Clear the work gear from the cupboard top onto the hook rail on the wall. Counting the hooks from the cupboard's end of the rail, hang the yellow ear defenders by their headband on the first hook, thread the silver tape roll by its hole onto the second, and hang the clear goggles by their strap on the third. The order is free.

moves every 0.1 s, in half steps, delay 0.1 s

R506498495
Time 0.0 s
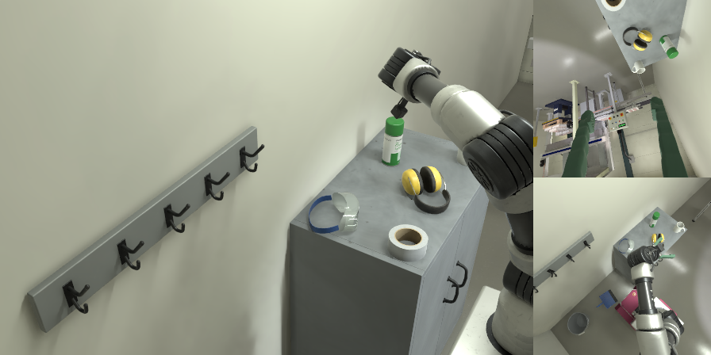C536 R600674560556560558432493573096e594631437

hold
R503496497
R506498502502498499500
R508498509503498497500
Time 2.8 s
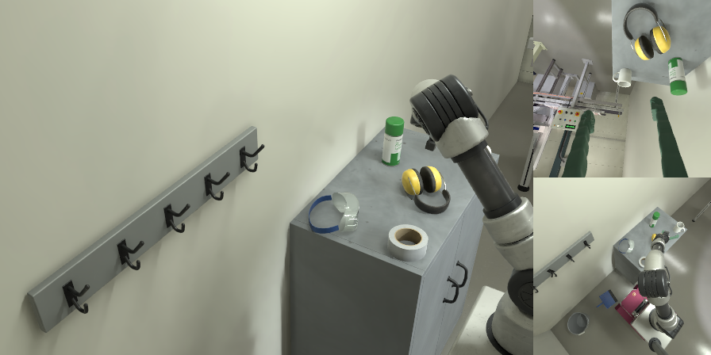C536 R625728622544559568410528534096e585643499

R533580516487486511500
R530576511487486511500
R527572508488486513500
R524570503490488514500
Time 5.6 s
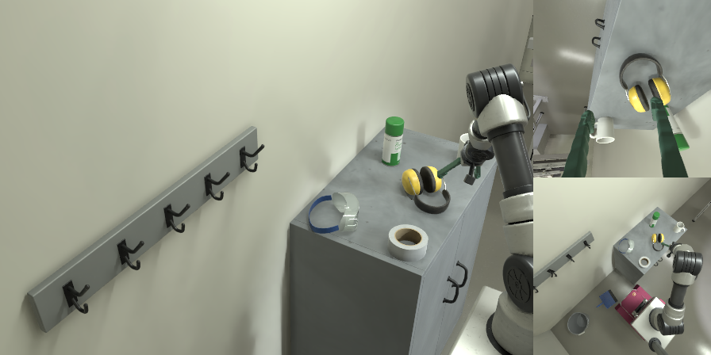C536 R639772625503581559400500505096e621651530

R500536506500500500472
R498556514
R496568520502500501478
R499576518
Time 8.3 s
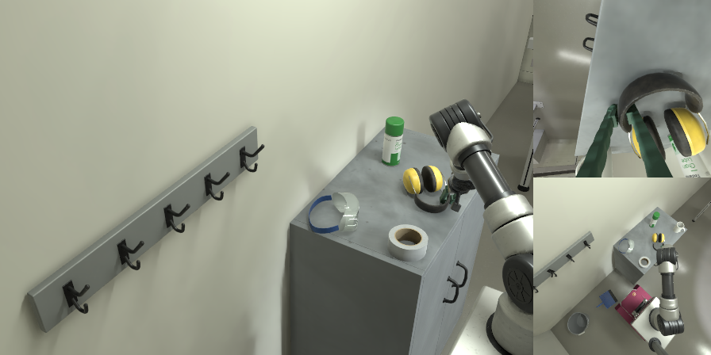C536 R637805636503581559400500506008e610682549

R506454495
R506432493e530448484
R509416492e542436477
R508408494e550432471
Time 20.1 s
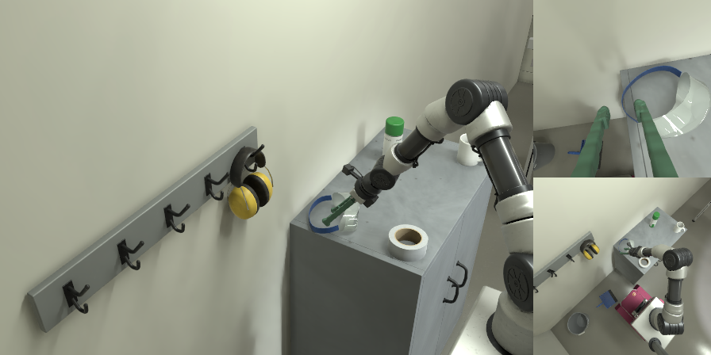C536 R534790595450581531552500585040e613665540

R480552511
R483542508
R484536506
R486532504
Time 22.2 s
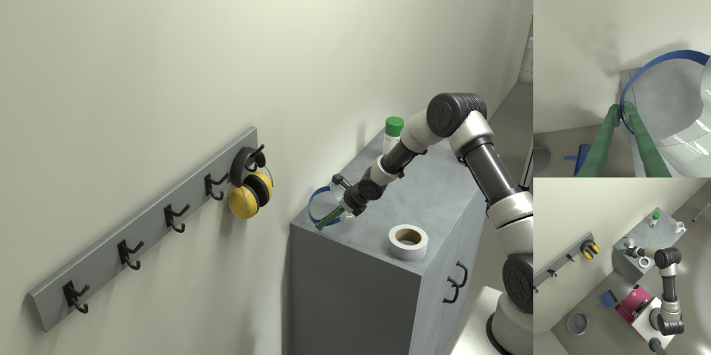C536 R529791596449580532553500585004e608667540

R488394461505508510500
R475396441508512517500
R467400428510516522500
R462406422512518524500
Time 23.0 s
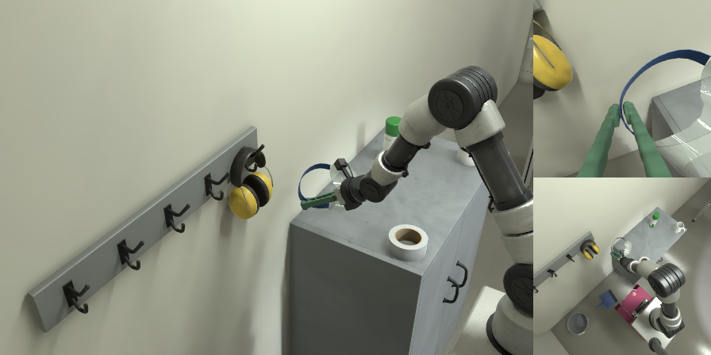C536 R514751566437556554569508572004e593638498

R455428397511516526500
R455432395511514528500
R457434398511512528500
R455436397511512528500
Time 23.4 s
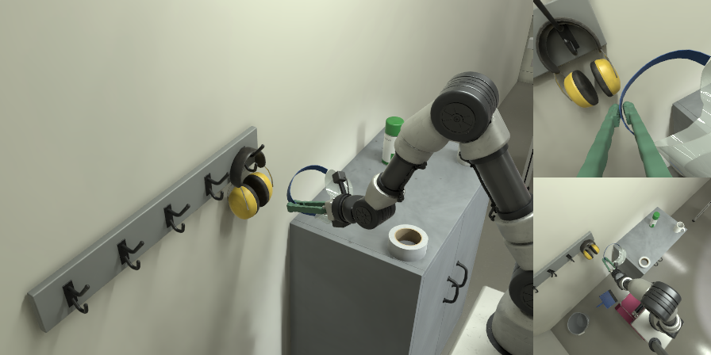C536 R505738547434540563573517566004e590634484

R454436399511512528500
R451434394512512531500
R449436394512512531500
R447438395510510530500
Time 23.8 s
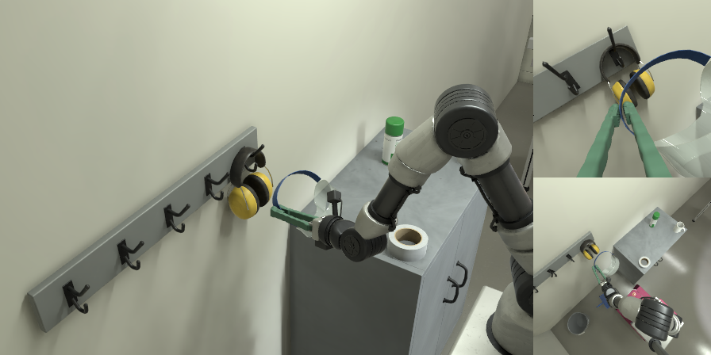C536 R495724525433521572574528561004e586633469

R445440395510508530500
R448444393512506531500
R449448394512506531500
R448446391511506532500
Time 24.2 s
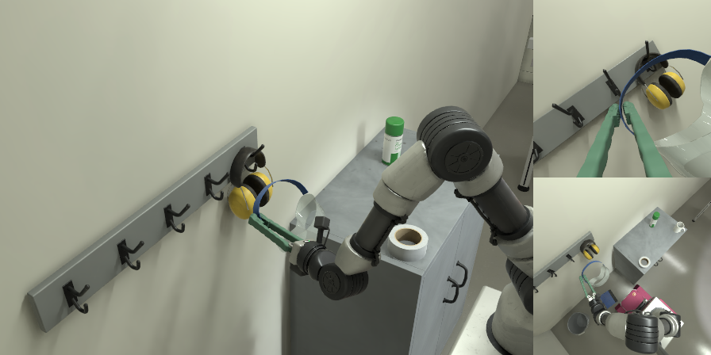C536 R483711502435501576570540559004e579638457

R448446393511506532500
R447446395512504531500
R447448403513502529500
R447454416512500524500
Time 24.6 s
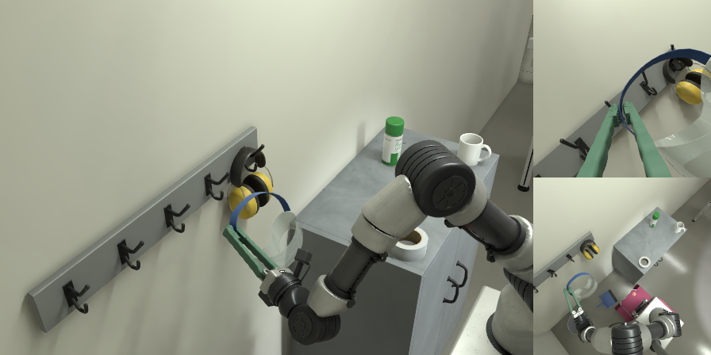C536 R471700479441481579563550559004e569647445

R454464435510498517500
R466472453505498510500
R479480471503498505500
R492488485
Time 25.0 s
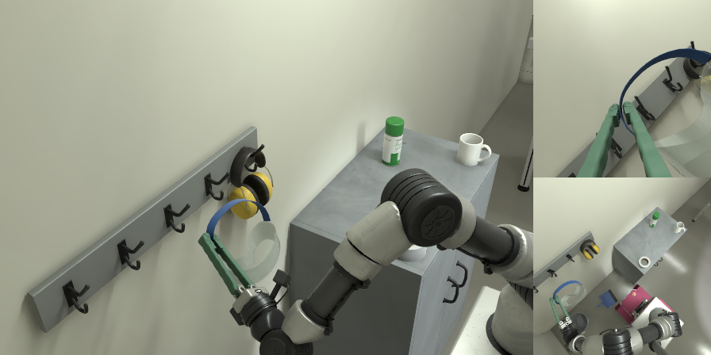C536 R461693466445470578557555561004e562656436

hold
hold
hold
hold
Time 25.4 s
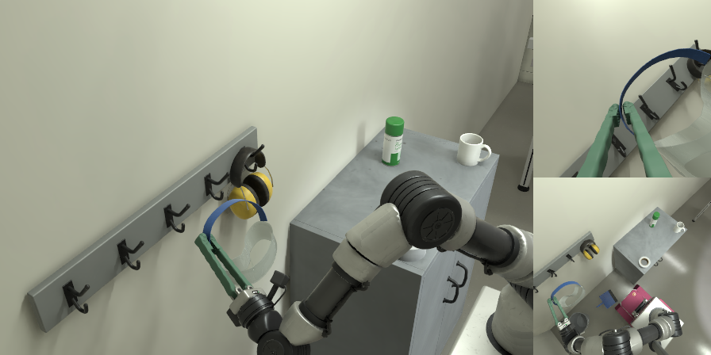C536 R461693465444470577557554562004e562656436

R489498509499498502500
R471498521499498504500
R458498531498496506500
R452498536498496508500
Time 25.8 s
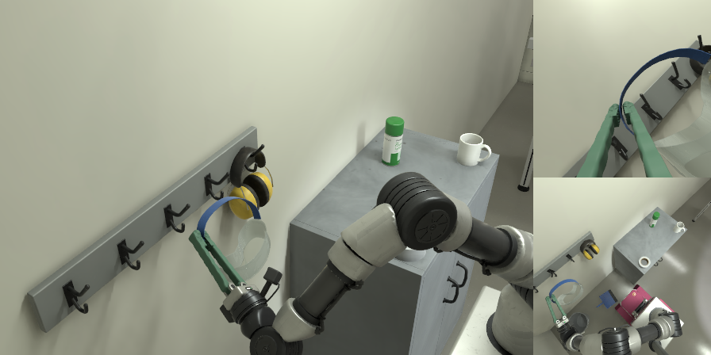C536 R456692469444469577555556562003e561657437

R450498538500494508500
R450498536500494508500
R455502535500496508500
R461508528502496509500
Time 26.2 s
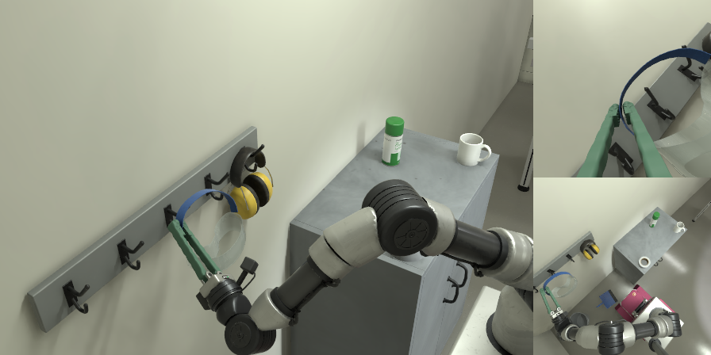C536 R444693478445466576549561563003e553666441

R471516523504496509500
R477522516506498508500
R482526513508498509500
R484528512507498510500
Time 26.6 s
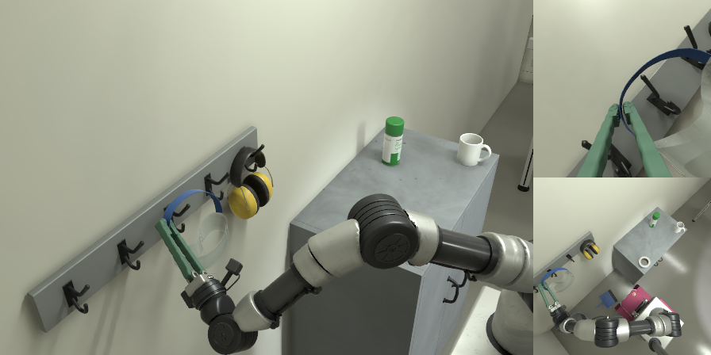C536 R438697482446461574544562565003e549673443

R489526509507500510500
R492522506506500508500
R494518505506500508500
R497518503507500510500
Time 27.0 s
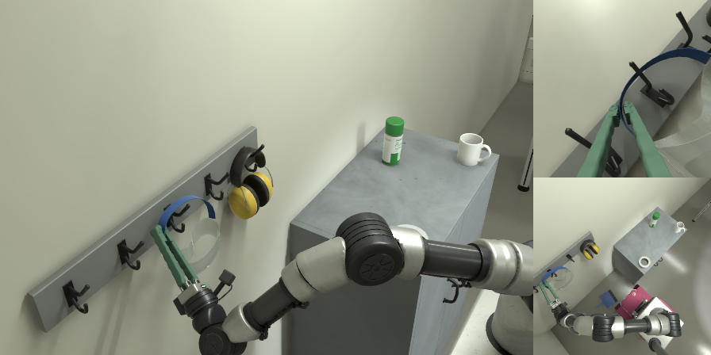C536 R434703484449453572540562568003e543684443

R498518501506500508500
R499516502505500506500
R502506501503500505500
R504500499501500502514
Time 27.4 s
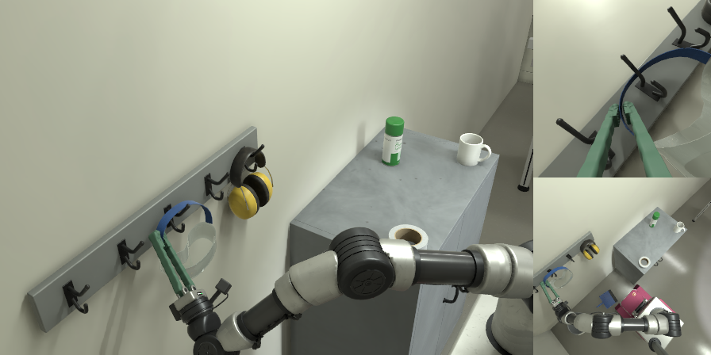C536 R433706485452447570536561570003e540694444

hold
hold
hold
hold
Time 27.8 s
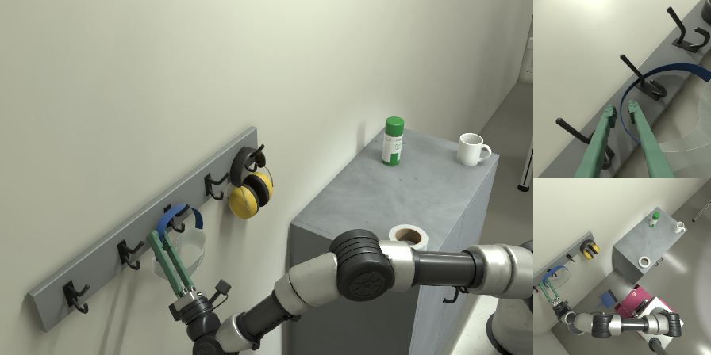C536 R433706485452447570536561570020e540694444

hold
R518504487
R532510474
R542514464
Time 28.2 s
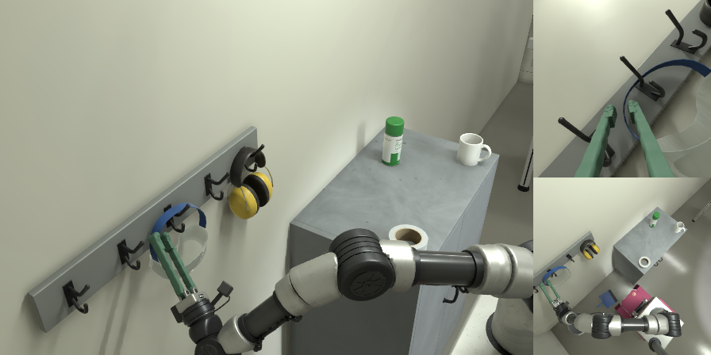C536 R436708482452447570536561571020e541692442

R547514461
R555518453
R570520452500500500504
R591518474495504496500
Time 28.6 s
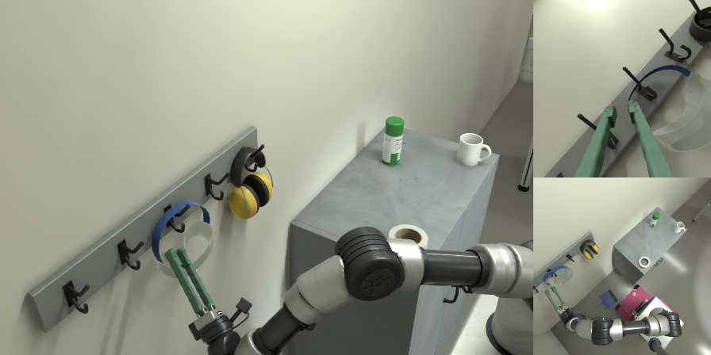C536 R445711474451447570536561571020e543688438

R607512504488508490508e522450496
R613512533482514482500e534434489
R612514551477516479504e537432502
R607518562474518476500
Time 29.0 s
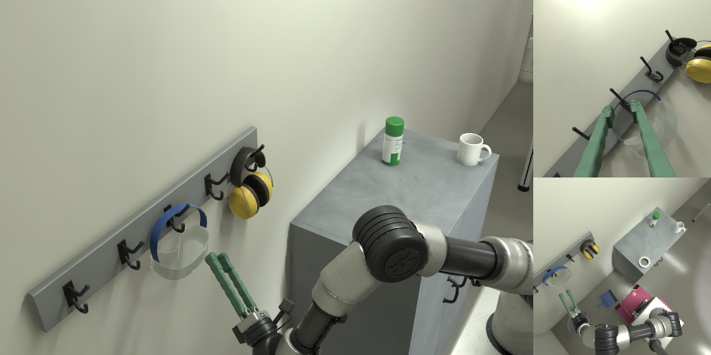C536 R467715477450459576546562564031e550673434

R606524574474518474504
R606528579472516473500
R604530578472514473505
R603530582471514471500
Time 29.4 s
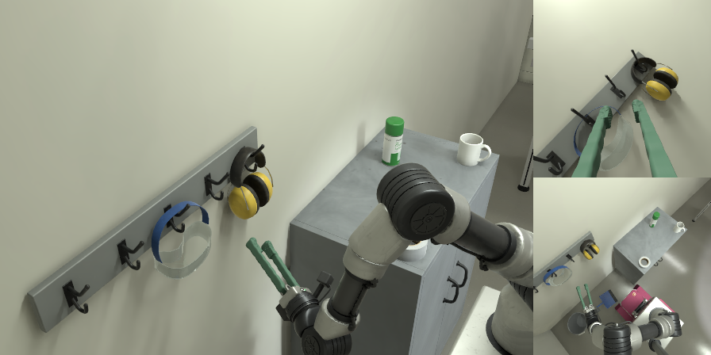C536 R489720493452484586563562547039e561656441

R600532587472514469505
R591532589470512468500
R585530589470512468505
R580530592470510468500
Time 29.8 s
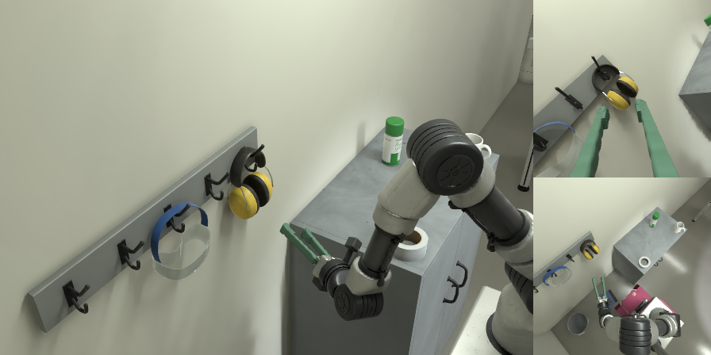C536 R509727512458513590580553530049e574641453

R575530593471508471503
R577528595471506471500
R577526595473504471503
R580524592474502476500
